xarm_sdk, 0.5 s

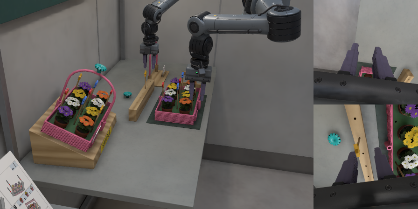R 546 -52 205, -1 0 -100, -100 0 1, 35. L 239 459 282, 0 0 -100, 100 0 0, 30. Base. Camera 155 1691 834, 17 -88 -43, -98 -21 3
right.set_servo_cartesian([545.5, -52.0, 204.9, 179.3, 0.1, -90.2])
right.set_gripper_position(320)
left.set_servo_cartesian([239.1, 459.2, 281.9, -179.9, 0.0, 90.0])
left.set_gripper_position(275)
base.move(0.0, 0.0, 0.0)

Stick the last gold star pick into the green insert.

right.set_servo_cartesian([566.2, -50.4, 194.4, 179.6, 0.1, -90.2])
left.set_servo_cartesian([238.8, 459.0, 281.7, -179.9, 0.0, 90.0])
